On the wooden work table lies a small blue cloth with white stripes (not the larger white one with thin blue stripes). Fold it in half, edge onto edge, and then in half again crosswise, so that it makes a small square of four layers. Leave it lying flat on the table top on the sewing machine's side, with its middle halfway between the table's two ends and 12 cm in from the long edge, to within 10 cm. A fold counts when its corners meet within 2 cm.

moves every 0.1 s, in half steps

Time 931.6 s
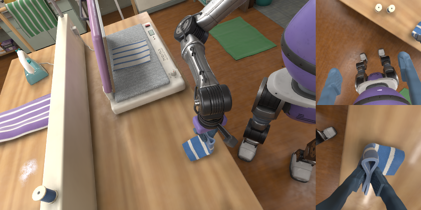C552 R514647322490599504405492471005e511598399 L567568269500600500412500547100e640546268

R526504511492500534500
R525504509492500534500
R525506509492500534500
R525508509492500534500
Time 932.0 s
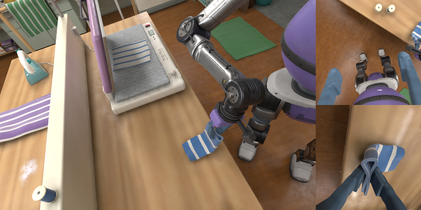C552 R519648324466594498410466472005e513600402 L567568269500600500412500547100e640546268

R525514509493500535500
R525518507493502535500
R522520506492502534500
R522522506492502534500
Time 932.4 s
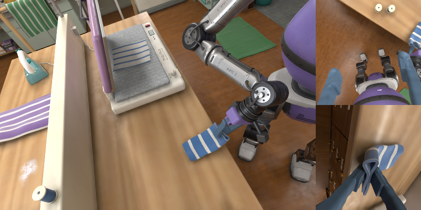C552 R525652326443582493422443476005e518605401 L567568269500600500412500547100e640546268

R518518506494500526500
R508508503497500514500
hold
hold
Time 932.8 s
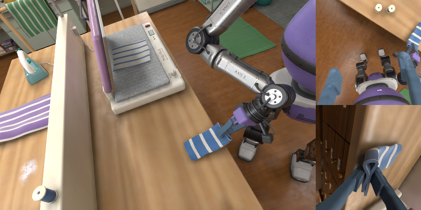C552 R526654327435576492427435477005e521608400 L567568269500600500412500547100e640546268

R500500500499500498500
hold
hold
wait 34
R503506501498502512500
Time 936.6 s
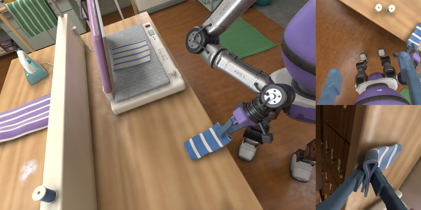C552 R526654327436576492427436478005e521608400 L567568269500600500412500547100e640546268

R505512502497504525500
R508514503497506529500
R510514502495506530500
R510514502495506530500e523518477
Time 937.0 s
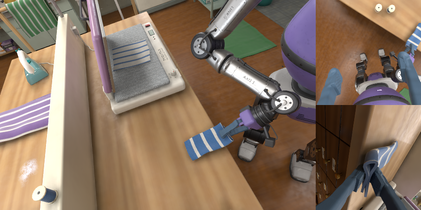C552 R528657327421561493441422482005e526612397 L567568269500600500412500547100e640546268

R508512503496504528500
R504508500498502516500
hold
hold
